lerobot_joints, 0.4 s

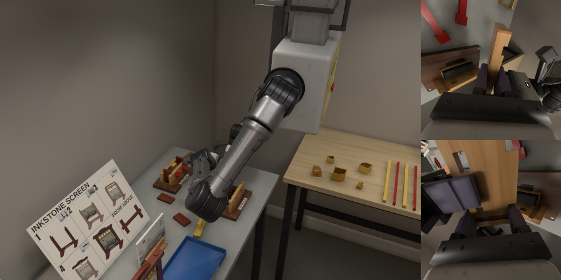R joints 25 29 -84 116 31 -44 86, 250 52 156, 5 71 -71, -4 -70 -71, 60. L joints 25 44 -72 115 64 -43 51, 304 66 166, -4 -71 -71, -4 -71 71, 16. Torso joints 560. Base. Camera -161 1259 1114, 32 -78 -53, -93 -38 0
{"right_j1.pos": 25.5, "right_j2.pos": 29.4, "right_j3.pos": -83.9, "right_j4.pos": 115.6, "right_j5.pos": 31.2, "right_j6.pos": -44.0, "right_j7.pos": 85.7, "right_grip.pos": 64, "left_j1.pos": 25.4, "left_j2.pos": 44.3, "left_j3.pos": -72.2, "left_j4.pos": 115.3, "left_j5.pos": 64.3, "left_j6.pos": -42.6, "left_j7.pos": 50.7, "left_grip.pos": 17, "t1.pos": 560.1, "forward.pos": 0.0, "left.pos": 0.0, "turn_left.pos": 0.0}

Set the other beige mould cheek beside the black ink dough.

{"right_j1.pos": 25.5, "right_j2.pos": 29.4, "right_j3.pos": -83.9, "right_j4.pos": 115.6, "right_j5.pos": 31.2, "right_j6.pos": -44.0, "right_j7.pos": 85.7, "right_grip.pos": 81, "left_j1.pos": 25.4, "left_j2.pos": 44.4, "left_j3.pos": -72.2, "left_j4.pos": 115.3, "left_j5.pos": 64.3, "left_j6.pos": -42.6, "left_j7.pos": 50.7, "left_grip.pos": 0, "t1.pos": 560.1, "forward.pos": -0.1, "left.pos": 0.1, "turn_left.pos": 0.0}
